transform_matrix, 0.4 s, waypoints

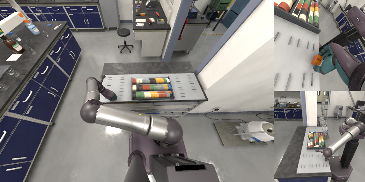R 393 359 42, 0 -1 -100, -38 -93 0, 27, tips 15 18 124, 15 76 125, 6 43 75, -10 40 66, -21 39 59. Base. Camera 9 155 797, 51 -2 -86, -4 -100 0
matrix: 0.925 -0.380 0.002 0.393 -0.380 -0.925 -0.006 0.359 0.004 0.005 -1.000 0.042; gripper: 0.027; thumb: 0.015 0.018 0.124; index: 0.015 0.076 0.125; middle: 0.006 0.043 0.075; ring: -0.010 0.040 0.066; little: -0.021 0.039 0.059
base: 0.000 0.000 0.000

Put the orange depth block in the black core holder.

matrix: 0.925 -0.380 0.002 0.393 -0.380 -0.925 -0.005 0.359 0.004 0.004 -1.000 0.040; gripper: 0.017; thumb: 0.015 0.026 0.124; index: 0.015 0.068 0.125
